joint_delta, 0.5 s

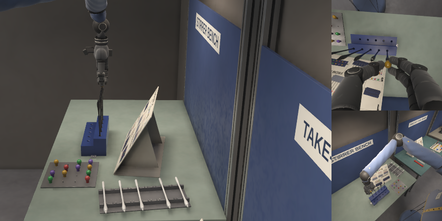R joints 105 6 -113 94 -67 13 104, 737 124 286, 0 0 -100, 29 96 0, 9, tips 0 -17 176, 15 15 178, -15 14 177. Torso joints 911. Base. Camera 268 -1819 866, 36 87 -34, 93 -37 3

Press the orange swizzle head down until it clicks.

R503501502501497503501506t500498500i500502500m500504500
